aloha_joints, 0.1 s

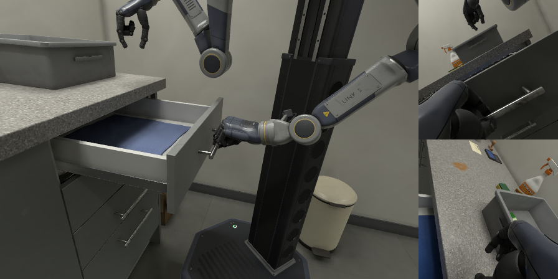R joints 93 8 -42 136 35 -111 -28, 306 -339 1034, 0 0 -100, 100 0 0, 22, tips 15 21 124, 15 72 125, 6 44 74, -10 41 66, -22 39 60. L joints -10 -44 -17 85 -53 34 35, 154 -57 790, 25 -54 -80, -58 58 -57, 0, tips 16 -44 123, 16 -56 125, 7 -44 64, -10 -41 57, -21 -40 52. Torso joints 675. Camera 495 419 1067, -49 -77 -41, -85 52 7
[-0.173, -0.763, -0.301, 1.478, -0.927, 0.587, 0.615, 0.00, 0.016, -0.044, 0.123, 0.016, -0.056, 0.125, 0.007, -0.044, 0.064, -0.010, -0.041, 0.057, -0.021, -0.040, 0.052, 1.616, 0.138, -0.740, 2.367, 0.611, -1.930, -0.481, 0.23, 0.015, 0.021, 0.124, 0.015, 0.072, 0.125, 0.006, 0.044, 0.074, -0.010, 0.041, 0.066, -0.022, 0.039, 0.060, 0.675]

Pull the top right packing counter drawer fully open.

[-0.205, -0.875, -0.200, 1.483, -0.889, 0.717, 0.552, 0.00, 0.021, -0.078, 0.101, 0.025, -0.018, 0.102, 0.006, -0.044, 0.064, -0.011, -0.042, 0.056, -0.021, -0.041, 0.051, 1.617, 0.135, -0.740, 2.368, 0.609, -1.930, -0.484, 0.23, 0.015, 0.021, 0.124, 0.015, 0.072, 0.125, 0.006, 0.044, 0.075, -0.010, 0.041, 0.066, -0.022, 0.039, 0.060, 0.675]
